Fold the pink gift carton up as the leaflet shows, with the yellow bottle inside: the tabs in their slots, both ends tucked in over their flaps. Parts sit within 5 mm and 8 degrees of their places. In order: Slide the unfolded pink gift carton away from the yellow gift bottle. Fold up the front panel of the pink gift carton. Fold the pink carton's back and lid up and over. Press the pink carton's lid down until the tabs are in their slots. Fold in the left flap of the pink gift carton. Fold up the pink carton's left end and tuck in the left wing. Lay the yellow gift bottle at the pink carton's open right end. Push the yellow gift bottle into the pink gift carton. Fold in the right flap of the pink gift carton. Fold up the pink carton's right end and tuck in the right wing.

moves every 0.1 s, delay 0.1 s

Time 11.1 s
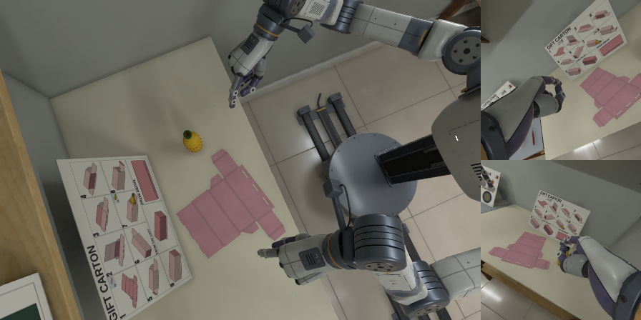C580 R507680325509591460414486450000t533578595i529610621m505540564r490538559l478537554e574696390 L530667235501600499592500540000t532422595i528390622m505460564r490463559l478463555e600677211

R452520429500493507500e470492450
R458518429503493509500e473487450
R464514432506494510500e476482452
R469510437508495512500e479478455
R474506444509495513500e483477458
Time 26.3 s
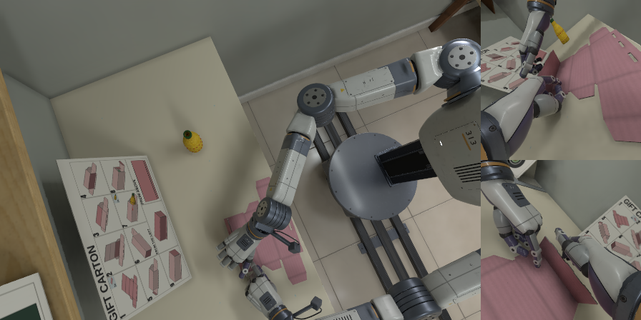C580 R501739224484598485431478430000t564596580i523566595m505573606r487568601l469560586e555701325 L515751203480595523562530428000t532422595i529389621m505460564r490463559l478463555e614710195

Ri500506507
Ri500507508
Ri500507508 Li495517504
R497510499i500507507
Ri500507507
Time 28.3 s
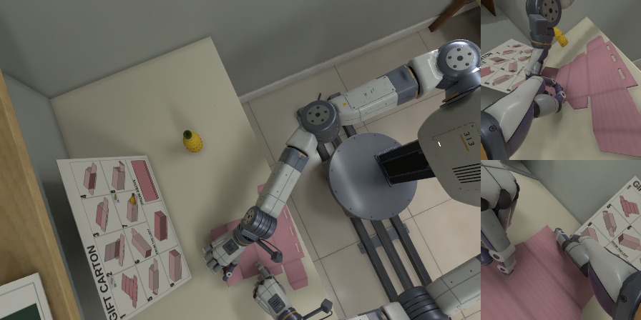C580 R491748220484598487425479437000t564596580i523582606m505584611r487578606l468569591e559702314 L523746203480596522562529428000t532422595i524406626m505460564r490463559l478463555e622715188

R501501496 L548502506503503502500i504485496
R500501497 L545504506503503502500
R501500497 L539512505503503501500
R501500497 L530520504503503501500
R501500496 L516521502
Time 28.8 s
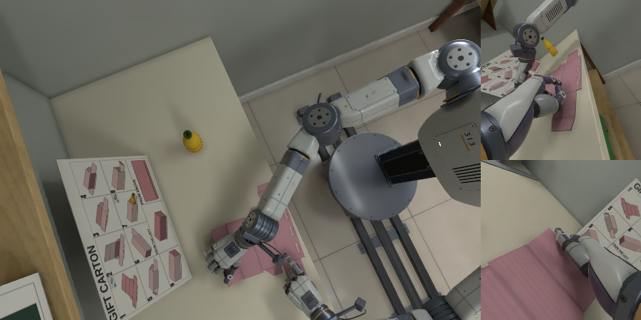C580 R492748218484598487425479437000t564596580i523580605m505584611r487578606l468569591e559702312 L545749206478594526558534426000t532422595i529391622m505460564r490463559l478463555e645726179

R502500497 L505516501
R507495500500501500500 L500510501
R512491505500502500500
R517488507 Li500504501
R521488508 Li500505502
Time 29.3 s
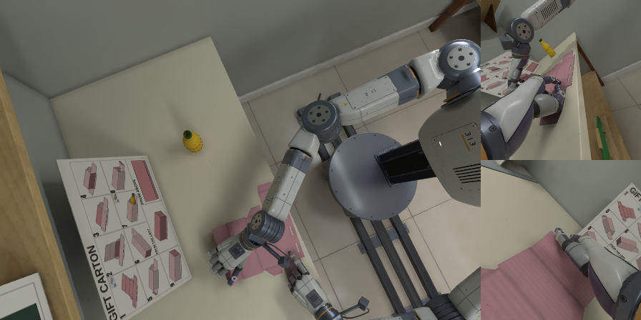C580 R495745219483598487424479439000t564596580i523580605m505584611r487578606l468569591e559702314 L548753206477593529557537426000t532421593i529387620m505460564r490463559l478463555e649729179

R524489508
R524493508e495501518 Li500505502
R524500508501499499500 Lt501502502i500507502
R524505508501497499500
R523510508501496499500i500494499 Li500507503
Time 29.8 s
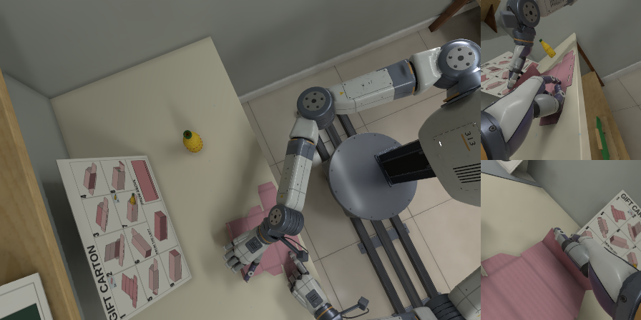C580 R507741223483598487424479438000t567594580i523586606m505584611r487578606l468569591e556703324 L548753206477593529557537426000t533421593i529388620m505460564r490463559l478463555e649729180

R522512507500495499500i501491498
R519513506500495500500i500492499 Lt500502503
R515512506500495500500i500495499 Li499508503
R512511505501496499500
R507508504501497499500 Lt500502502i499508503
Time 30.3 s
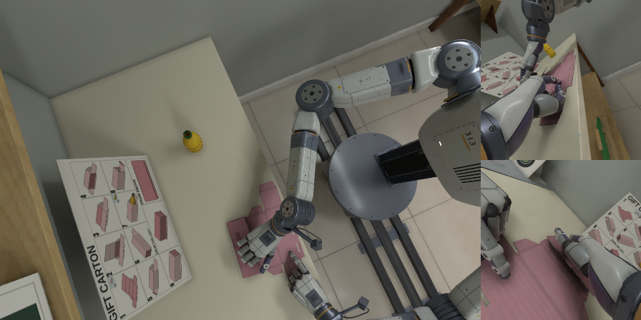C580 R518746226484598485430479432000t564595580i523577604m505585611r487578606l468569591e557708332 L548752206477593530557537426000t533422594i529389621m505460564r490463559l478463555e649729180

R503505501i500502501 Li499508503
R498501499500500500500i500503501 Li499509503
R486491494500504500500i500503501
R475483489500508500500i500502500
R470481486500512500500e498483473
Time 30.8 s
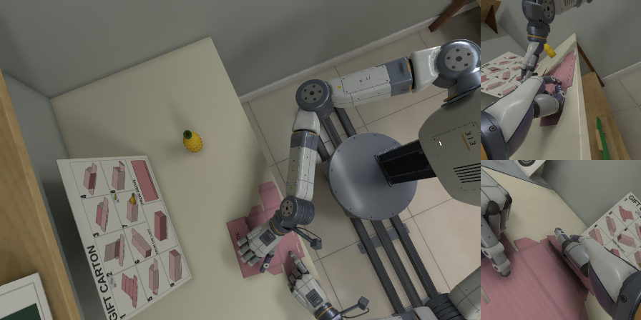C580 R516745226484598486428479434000t564595580i523579605m505584611r487578606l468569591e557709332 L548752206477593530557537426000t533422595i529389621m505460564r490463559l478463555e649729180

R471480485500514500500 Lt499502501i499509503
R480475487500512500500
R490469488500509499500
R495466488501509499500
R494468488501510499500
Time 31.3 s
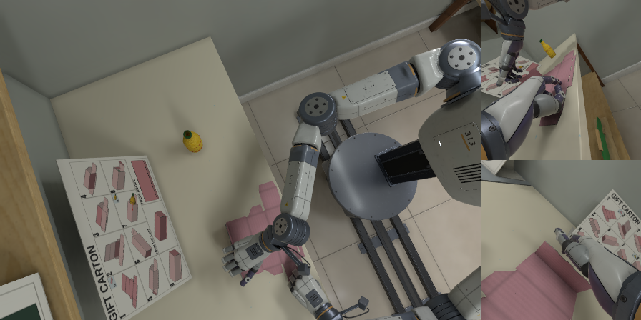C580 R506732220483598489416480449000t564595580i523580605m505584611r487578606l468569591e557700319 L548752206477593530556538426000t532422594i529389621m505460564r490463559l478463555e649729180

R489474489501512499500 Lt500501502i499510503
R485483493501513499500
R489491496501509499500
Lt500501502
R499501499500501500500
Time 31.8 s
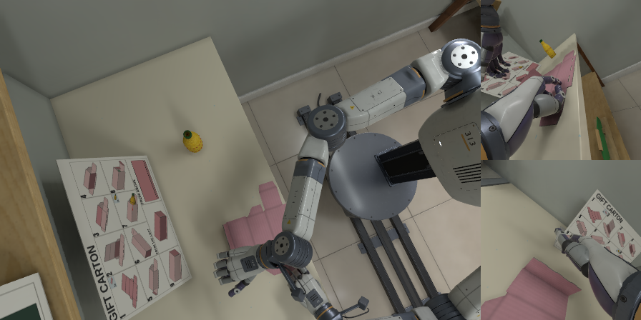C580 R501721216484599494408483465000t564595580i523580605m505584611r487578606l468569591e559691307 L548752206477593530556538427000t532422595i529390621m505460564r490463559l478463555e649729180

hold
hold
Rt503497502i500501503
Rt512477516i499507513m500503504r500502502l500500501
Rt505445534i499516519m500510509r500508509l501506507 Lt500501501
Rt476418542i498521515m500516512r500519514l503519513 Li498510503
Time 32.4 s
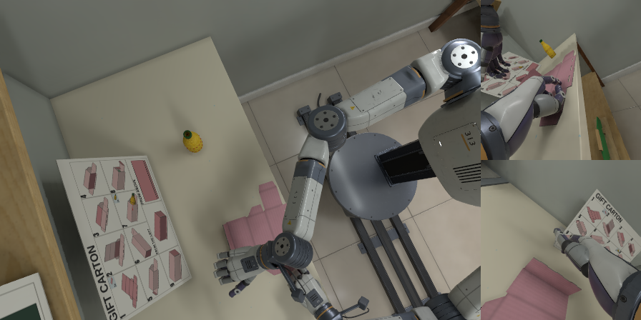C580 R501721216484598494408482465000t569590583i523583610m505585612r487579606l468569591e559691306 L548752206477593530556538426000t533422595i529390621m505460564r490463559l478463555e649729180

Rt446417529i499516506m500515509r501523512l503531510
Rt451444512r501519506l503526504
Rt470469499i500502500m500506502 Li499511504
hold
Rt492495498l501503499
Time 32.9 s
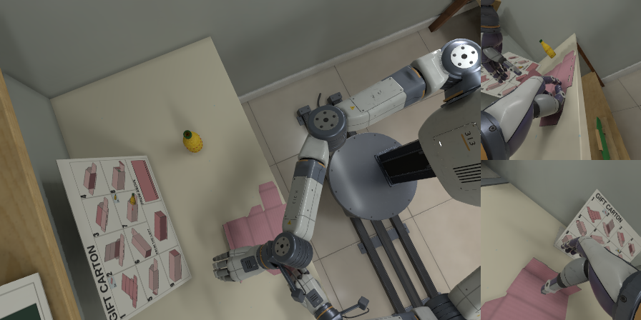C580 R501721216484598494408482465096t523493625i521606624m504604625r488606621l471602603e559691306 L548752206477593530556538426000t533422595i529390621m505460564r490463559l478463555e649729180

Rt494501500i500499500m500498500r500498500l500502499 Lt500501500
R499506497t495512501i500488501m500488500r500487500l500489505
R501515492500502500500t498516501m500488500l500489505e503498492
R502522488i500491499m500488500r500488500l500489504e505498488
R501523487500503500500t500511500i500492499m500488500r500488500l500488501e507497487
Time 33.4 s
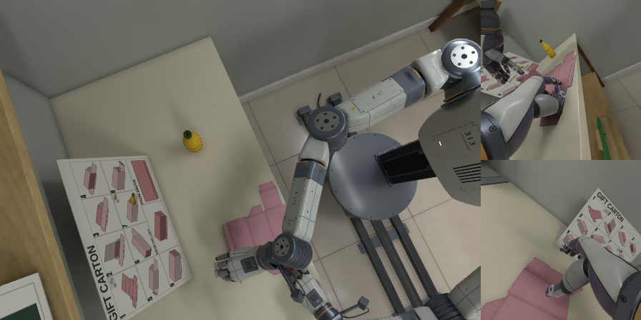C580 R502724215484598494408483466082t515498625i521594626m504596625r488596621l472592608e560691305 L548752207477593530556538427000t532422594i529390621m505460564r490463559l478463555e649729180

R499524491t500513500i500489500m500488500r500488500e506499487
R497525494500503500500t500507500i500487500m500488500r500488500l500497499e505497489 Lt501500501
R496520498t500504500i500495500m499495500r500495500l500499500
R498510499500501500500t500503500i500496500m499495500r500496500
Ri500498500 Lt500500501i498511503
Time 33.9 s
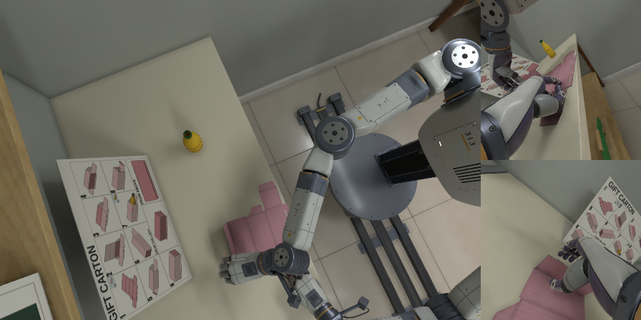C580 R501735211483598495406483470052t515513624i521580625m504580625r488580621l472581609e563690299 L548752206477593530556538427000t533422594i529390621m505460564r490463559l478463555e649729180

Rt500504500i500496500m500498500
Rt501514498i500491499m500495499 Li498512503
Rt500503500i500498500m500499500r500493500l500494500
Rt500503500i500495500m500495500r500495500l500497500
Rt499501501i500496501m500496501r500495500l500497500
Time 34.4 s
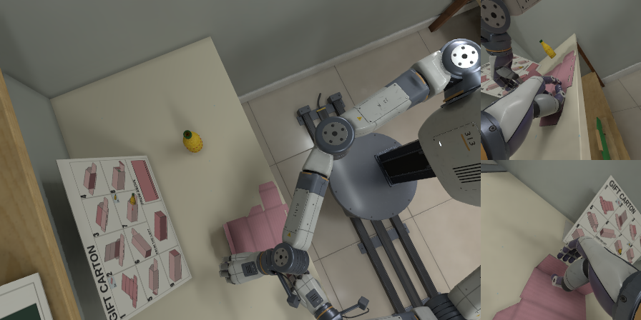C580 R501736211483598495406482470036t516523624i521573625m504575625r488577622l472579610e563690299 L548752207477593530556538427000t533422595i529390621m505460564r490463559l478463555e649729180

Rt500503500m500495500r500495500l500497500 Lt499501500
Rt500504500i500495500m500495500
Rt500504500i500493500m500495500r500495500l500497500
Rt500504500i500493500m500495500r500495500l501496500
Rt500504500i500494500m500495500r500495500l501496500 Li499512504
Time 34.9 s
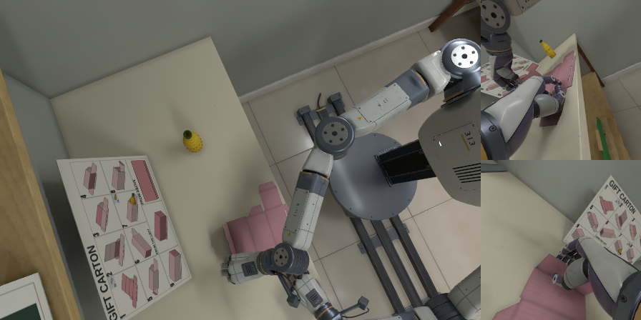C580 R501736211483598495406482470028t515525624i521567626m504569625r488569622l472573610e563690299 L548752207477593530556538426000t532422594i528390621m505460564r490463559l478463555e649729180

Rt500504500i500493500m500495500r500495500l500495500
Rt500504500i500493500m500495500r500495500l500495500
Rt500504500i500493500m500495500r500495500l500495500 L500508499
Rt500504500i500493499m500495500r500495500l500494499
R499501499t500505500i500494499m500495500r500495500l500494499
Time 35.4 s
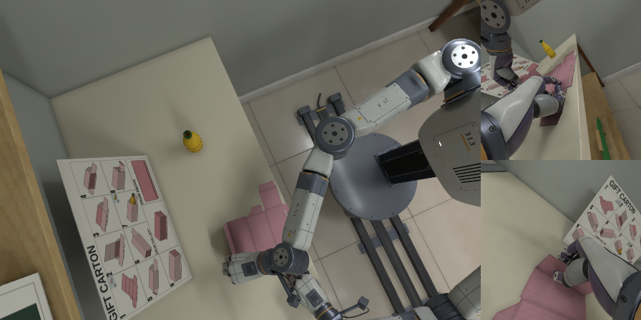C580 R501736211483598495406482470013t515531624i521557626m504561625r488561622l472566610e563690299 L548752207477593530556538427000t532422594i529390621m505460564r490463559l478463555e649729180

Rt500505500m500495500r500495500l500494500 Lt501500500
Rt500505500m500494500r500495500l500495500
Rt500505500i500499500m500494500r500495500l500495500
Rt500502499i500498499m500500499r500493500l500491500
Rt500506498i499495498m500501499r500494500 Lt500501501
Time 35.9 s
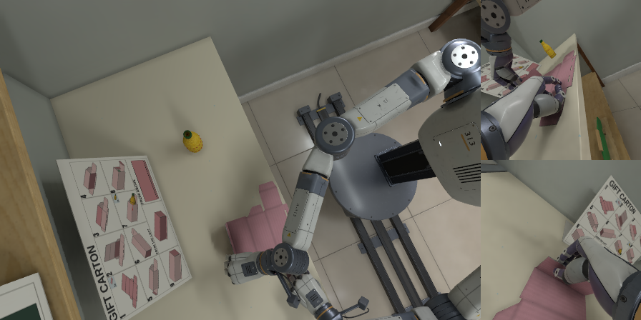C580 R501736211483598495406483470001t515537625i521552626m504553626r488554622l472557609e563690299 L548752206477593530556538427000t533422594i529390621m505460564r490463559l478463555e649729180

Rt501510496i499493497m501500498r500498499 Lt500500501
Rt501513495r500498499l501499500
Rm500498499r500498499l501499499
Rr500498499
Rt501512496 Lt499500500
hold
R498502499l501499500
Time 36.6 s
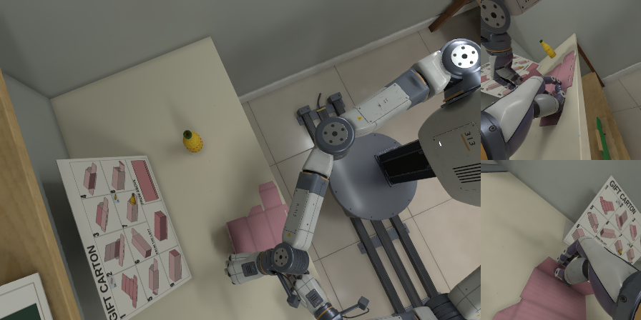C580 R501736211483598495406483470000t515537624i521550625m504552624r487551622l472552609e563690299 L548752206477593530556538427000t533422595i529390621m505460564r490463559l478463555e649729180

hold
Lt500501500i499513504
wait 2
L500496500
R498501500 L500486500
R494501503500498500500e497497505 L496488504498498499500
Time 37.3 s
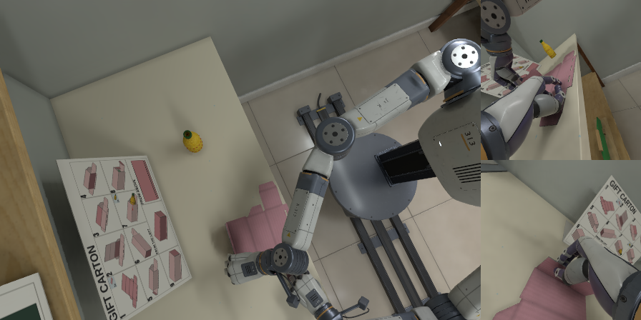C580 R501736211483598495406483470000t515537624i521550625m504552624r487551622l472552610e563690299 L548752207477593530557537427000t532422594i528392622m505460564r490463559l478463555e649729179

R490500506500495500500e494495508 L493496509499496499500i500500499
R487500509500493500500 L491502513499495500500t500499500i501492498
R488500509500493500500t500510497i499492497l500499499 L491503511499494500500i501490497
R492500506 L495502507i501491497
R498500501500498500500 Li500495498
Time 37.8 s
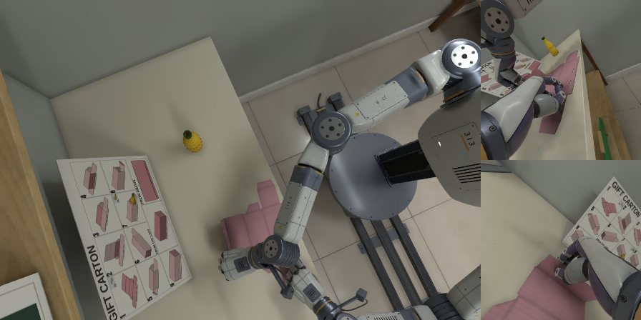C580 R496736214484599494409483462000t515538624i521552625m504552624r487550621l472551609e560689303 L545749211476594526562535430000t532422595i529395623m505460564r490463559l478463555e648729180

hold
hold
hold
hold
hold
R500500501
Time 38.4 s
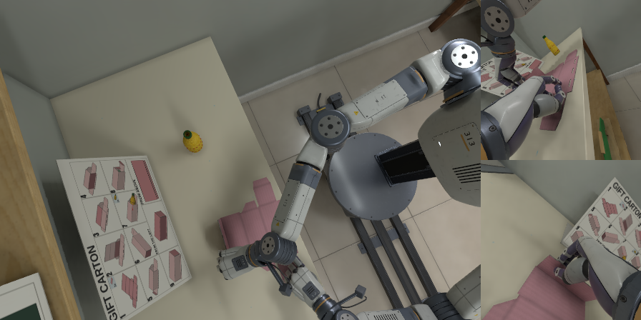C580 R496736214484599494410483461000t515538624i520551625m504552624r487550621l472551609e560689304 L544749211476594526563535430000t532422594i529390621m505460564r490463559l478463555e648729180

R501500501
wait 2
R500500500
hold
L499503494500503500500
L497507484500509500500
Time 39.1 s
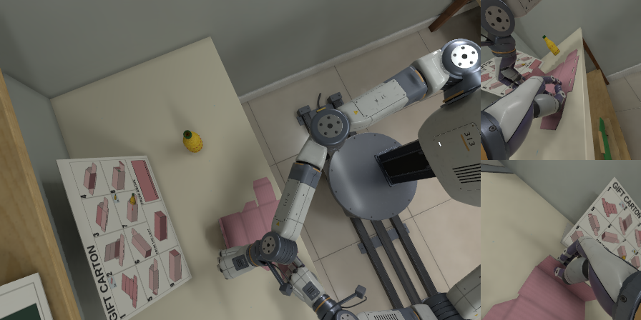C580 R496736215484599494410483461000t515538624i520551625m504552624r487550621l472551609e560689304 L544750211476594526563535430000t532422594i529390621m505460564r490463559l478463555e648729180

L497510481500511500500
L498511489
L500510497500502500500
hold
Lt501502501
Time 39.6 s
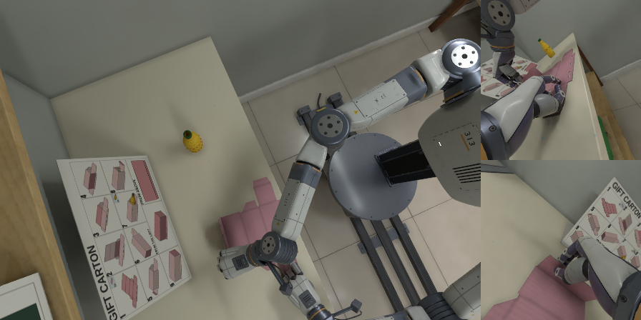C580 R496735215484598494410483461000t515538624i520552625m504552624r487550621l472551609e560689304 L543753206478593529554536424000t532421593i529386619m505460564r490463559l478463555e644727181

hold
Lt501503502i499505502
R500499500500501500500 Lt501503503i499506503
R506494502499506502500 Lt501503504
R512488503498511504500 Lt501504504i499507503
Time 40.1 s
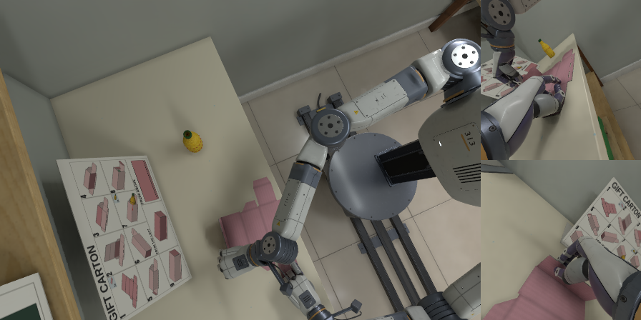C580 R496735215484598494409482462000t515538624i520551625m504552624r487550621l472551609e560689304 L543753206478593530554537424000t533420592i529386620m505460564r490463559l478463555e644727181

R516484505498509507500 Lt501504504i499509503
R518483505497504510500 Lt500504504
R521484506496501513500 Li498509504
R524486507495500515500 Lt500504504i498510504
R527489508495500517500e493500520
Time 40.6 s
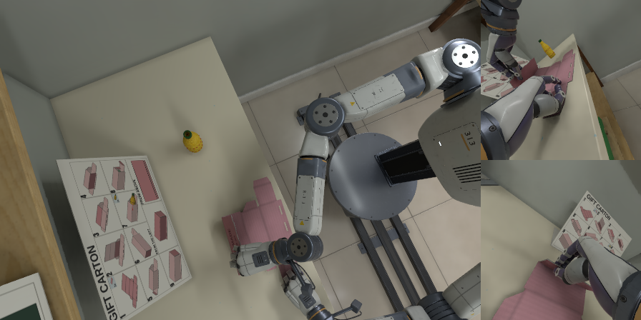C580 R505726217466593490411464473000t515537624i520551625m504552624r487551622l472551609e556688311 L543752206478593530554537424000t533422594i529387620m505460564r490463559l478463555e644727181

R529492508495500518500 Lt501503504i498509503
R531496509494500519500t500510497i500494498
R532501510494500519500 Li498509503
R531506509495500519500 Li498510503
R529510508495500518500e503514500
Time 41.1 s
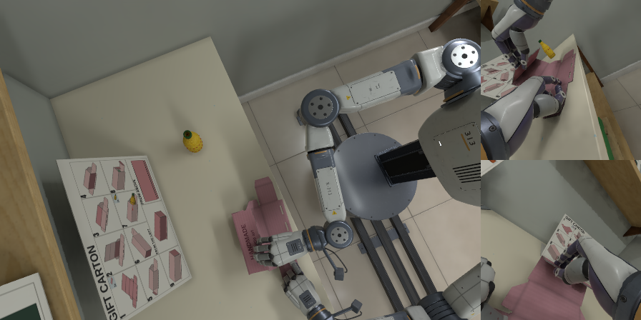C580 R519722222436574480429433478002t515537625i521553626m504554625r487552622l472551609e554691319 L543752206478593530554537424000t533422595i529389621m505460564r490463559l478463555e644727181

R526514507494500518500e505515495 Li498511503
R523514506495500518500i500490497m501497499r501497499
R514511503497501511500
R505505500499501504500 Li497511503
R499502499 Lt500502502
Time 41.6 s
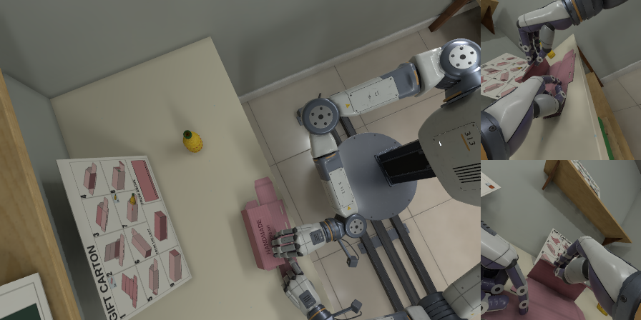C580 R529725225419553475449415485000t515537624i522551626m505552624r487551622l472551609e556698318 L543752206478593530554537424000t533423595i529389621m505460564r490463559l478463555e643727181

Li497511504
Ri498493497
Rt500505499i499497499m500499500r500499500 Lt501501501
Rt500501500i501500500m500501500r500501500 L500508499
Rt500498500i501503501m500503500r500503500l500502500 Li498512504
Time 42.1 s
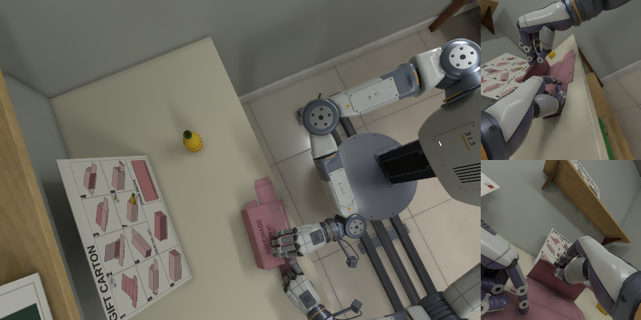C580 R529725225419553475449415485000t515536625i521551626m505552624r487551622l472551609e557699317 L543752206478593530554537424000t533422595i529389621m505460564r490463559l478463555e644727181

Rt500497499i501506501m500505500r500505500l500505500
Rt500491499i501515499m500511500r500511500l499514500 Lt500501501
Rt500477499i500529497m500517501r500522500l499525501
Rt500470500i498543493m500529502r500533500l501527502 Lt500501500
Rt500465500i498539498m500533502r500531501l500530498
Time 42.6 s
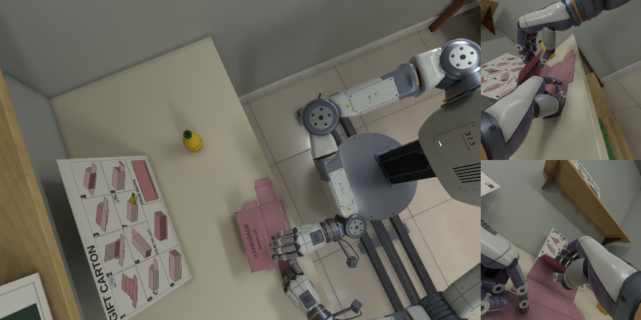C580 R529726225419553476449415485033t515521624i523571625m505567625r487568622l471570610e557699317 L543752206478593530554537424000t533422595i529389621m505460564r490463559l478463555e644728181

Rt500473499i499528499m500534500r500531500l500524495 Li497512503
Ri500511501m500523499r500520499l501515495 Lt500501501
Rr500513498l500512494
hold
Rt500499500 Lt500500501
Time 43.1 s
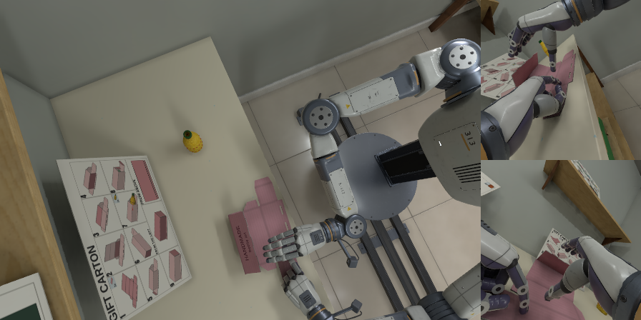C580 R529725225419553476449415485096t515489623i521606624m504606626r487606622l472601604e557699317 L543752206478593530553537424000t533423594i528390621m505460564r490463559l478463555e644728181

hold
Li498512504
hold
R497499499502499496500 Lt499500500i498513504
R492494498505498489500
R488490498507497484500
R487489497507497482500e493482509
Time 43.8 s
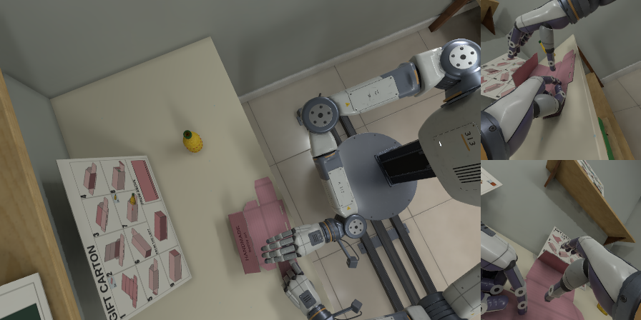C580 R528725225423559477444419482096t515488623i521606624m505606625r487607621l472602604e556697319 L543752206478593530553538424000t532422595i529389621m505460564r490463559l478463555e644728181

R486491497507497482500e494482507
R486492496508497482500e495482506
R485495497508497482500e496484505 Lt500501500
R484497496507497481500
R484501496507497481500 Lt501501500i498514504
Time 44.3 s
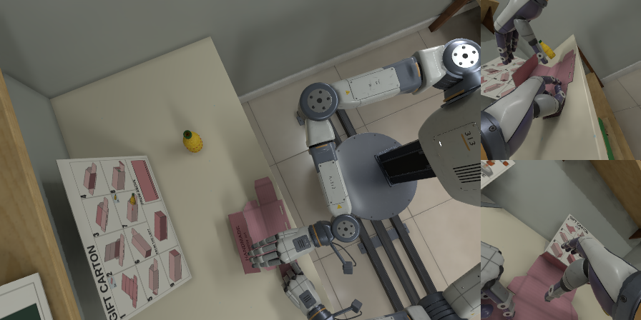C580 R522721224446583483423444469096t515488623i521606624m505606625r487607621l472602604e553688323 L543752206478593530553538424000t532422594i529390621m505460564r490463559l478463555e644728181

R485504496508497482500
R485506496508497482500
R486508496507498482500 Lt500500501
R486508496507498482500
R486509496507497482500
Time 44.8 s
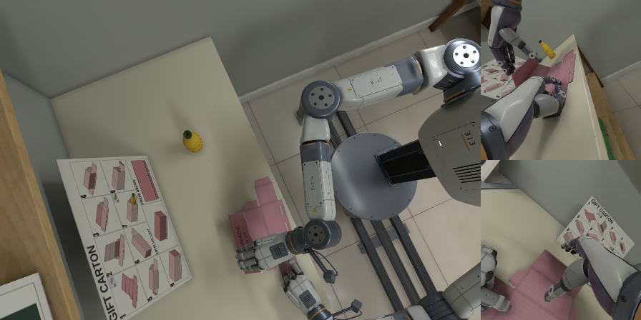C580 R516723223477597493411476460096t515488623i521606624m505606625r487607621l472602604e553685320 L543752206478593530554538424000t533422594i529390621m505460564r490463559l478463555e644728181

R485509496508497482500 Lt500500501
R485509497508497482500 Li498514504
R489507497506498487500
R494504498503499494500
hold
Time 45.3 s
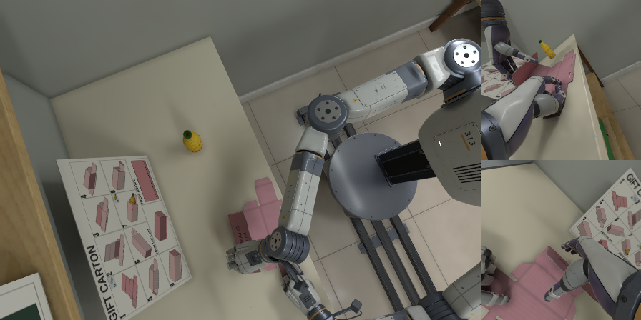C580 R511727222508600505411509455096t515488623i521606624m505606625r487607621l472602604e557683310 L543752206478593530554538424000t533422595i529390621m505460564r490463559l478463555e644728181

R498501500500500500500
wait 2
Lt500501500
hold
Lt500501499
R499502499
hold
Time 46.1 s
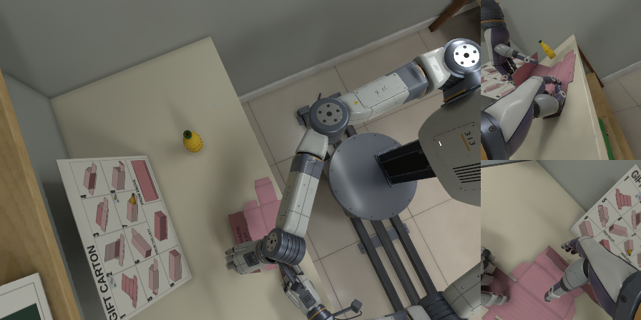C580 R511728222509599505412510455096t515488623i521606624m505606625r487607621l472602604e557683309 L543752206478593530554538424000t533422594i529390621m505460564r490463559l478463555e644728181

Lt500500501
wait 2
R502507501501501498500 Li498515504
R505513502501502497500
R507515503501501497500e499505504
R508512503e497503505
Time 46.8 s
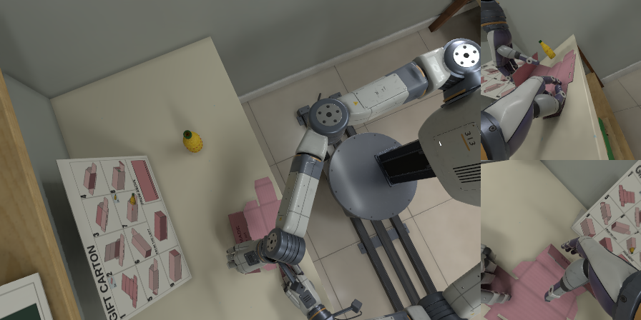C580 R512730222511599506411513456096t515488623i521606624m505606625r487607621l472602604e557684309 L543752206478593530554538424000t533422594i529390621m505460564r490463559l478463555e644728181

R514507504501500499500e496501508
R521501505501500498500
R520495506
R517494505
R516494505499500502500i500498501
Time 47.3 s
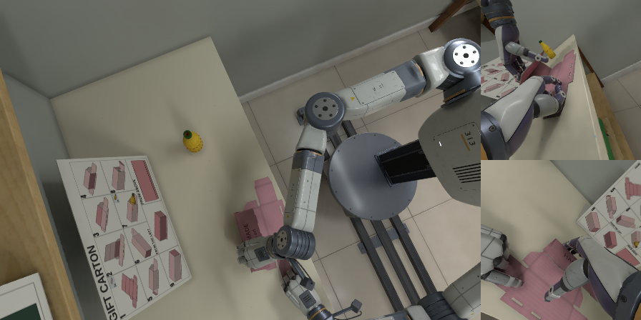C580 R520732225513599507411515456096t515488623i521607624m505606625r487607621l472602604e555685314 L543752206478593531554538424000t533422594i529390621m505460564r490463559l478463555e644728181

R518494504498500504500
R519494505498500506500i500497501 Li497514504
R520494506497500506500
R523494507496500507500i501497501
R526496508496500507500
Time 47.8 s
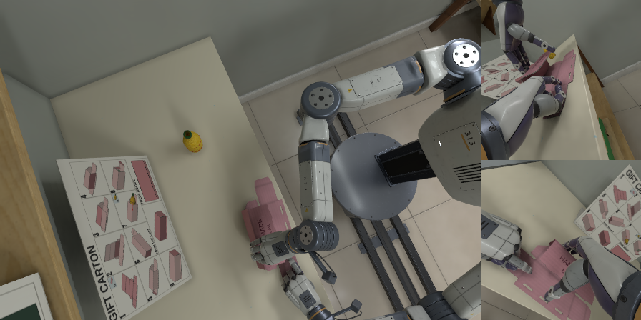C580 R529728227505600503410506456096t515488623i521606624m505606625r487607621l472602604e553685321 L543752206478593531554538424000t533422594i529390621m505460564r490463559l478463555e644728181

R528499508496500508500e497500513
R527501507497500507500i500497501
R517502504498500505500
R506502501
hold
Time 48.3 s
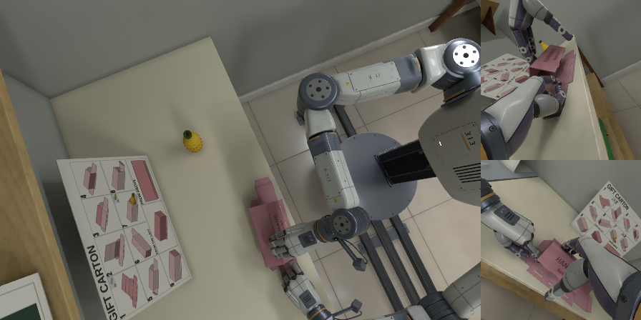C580 R542727231492600496410491456096t515488623i521606624m505607625r487607621l472602604e552685326 L543752206478593531553538424000t533422594i528390621m505460564r490463559l478463555e644728181

hold
R511503503499499503500
R522505506497499506500 Li498514504
R525509507496500508500i500497501
R519510505496500508500i500496501
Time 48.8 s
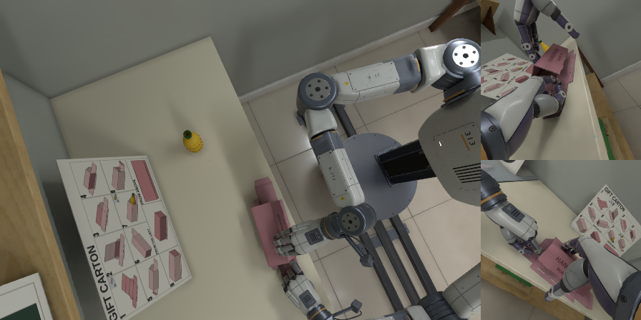C580 R546728232487599494411486456096t515488623i521606624m505607625r487607621l472602604e552687327 L543752206478593531553538424000t533422594i528390621m505460564r490463559l478463555e644728181

R514512504497500507500i499496501e501506500
R510511503498500505500i499496501e501504499
R507508501i499496501
R504506501i500495501
R501505500l500502499
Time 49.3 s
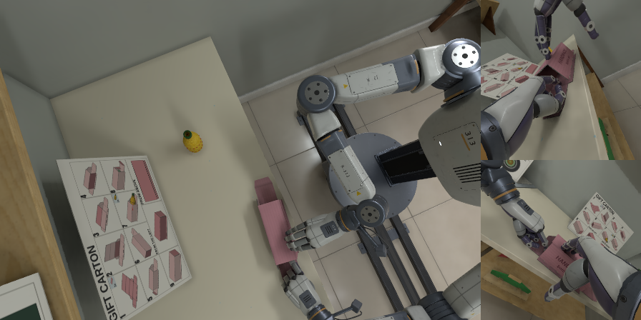C580 R553732234476597489413474457096t515488623i521603625m505607625r487607621l472602603e552690327 L543752206478593530553538424000t533422594i529390621m505460564r490463559l478463555e644728181

R500505500i500496501
Ri500496501l500502499 Li498513505
Ri500495502
Ri500494502
Ri500493502 Li498515504
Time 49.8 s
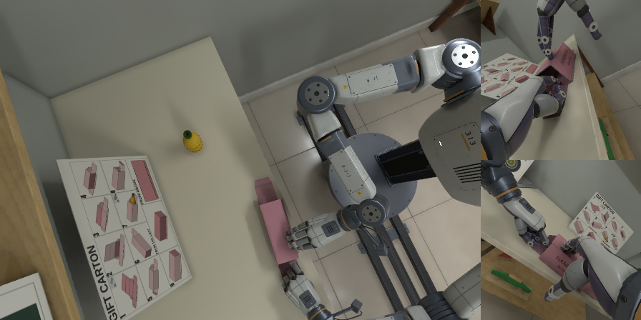C580 R554733234476596489414473457096t515488623i521601625m505607625r487607621l472604602e552691327 L543752206478593531554538424000t533422594i529390622m505460564r490463559l478463555e644728181

Li498516504
Ri500494501 L500504499
R499504499i500495501 L502496497498500498500i499514503
R500504500 L507490491498499498500i499512503
R502504500 L516489481498494498500i499511502
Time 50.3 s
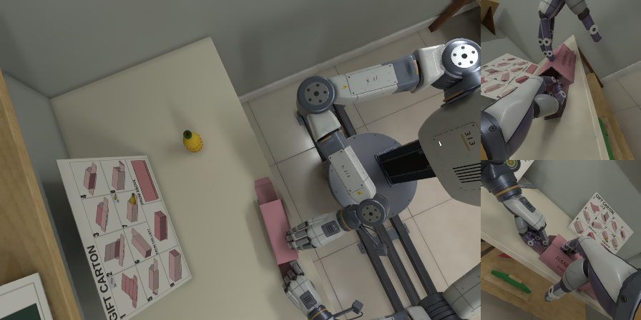C580 R553733234476596488414473457096t515488623i521600626m505607625r487607621l472604602e552691327 L544750206478593530554537424000t533422595i528398624m505460564r490463559l478463555e644727181

R503503501 L525492482498491499500i499506501
Rm499499500 L532496494499490499500i501492498e544503484
L532499509499490499500i502486496
L529501519499489499500i501488497
Ri501494501 L519503527500490500500i501493498
